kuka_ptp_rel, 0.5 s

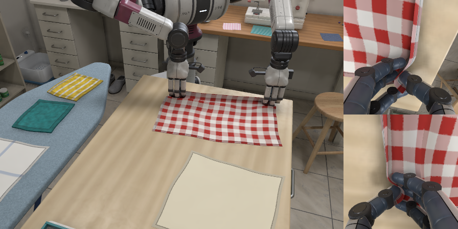R joints 141 51 43 124 102 65 -85, 473 -253 18, 1 0 -100, 83 -56 1, 0, tips 0 -9 145, 23 -4 145, 0 9 147, -23 -4 142. L joints 132 -11 22 61 -16 -59 -5, 669 30 18, 1 0 -100, -83 56 -1, 1, tips 0 7 144, 23 -2 145, 0 -12 147, -23 8 141. Torso joints 150. Camera 1321 -705 660, -71 35 -61, 45 89 0

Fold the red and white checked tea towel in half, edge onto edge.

R: PTP_REL {A1 3.94, A2 0.57, A3 1.70, A4 1.56, A5 3.70, A6 3.24, A7 0.15}
R: GRIP(0.0)
L: PTP_REL {A1 4.78, A2 1.28, A3 0.81, A4 3.83, A5 0.63, A6 -0.98, A7 -0.10}
L: GRIP(0.0)
